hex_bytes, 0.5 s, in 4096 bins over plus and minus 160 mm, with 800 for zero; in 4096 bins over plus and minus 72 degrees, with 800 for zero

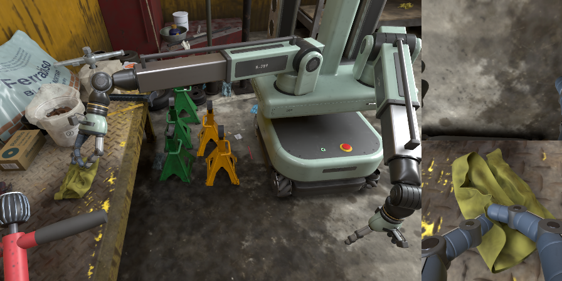R -395 543 504, -21 67 -71, -93 10 36, 22, tips 0 -7 144, 12 4 143, -12 61 147. L 499 828 389, 0 100 0, -100 0 -8, 126, tips 0 75 145, 12 -74 147, -12 -74 147. Camera 1024, -3 68 73, 100 4 0

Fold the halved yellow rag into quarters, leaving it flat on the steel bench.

8007FF80880A8017FCF168008008008008008008007B480E800800800800800800000800800800800800800800800800
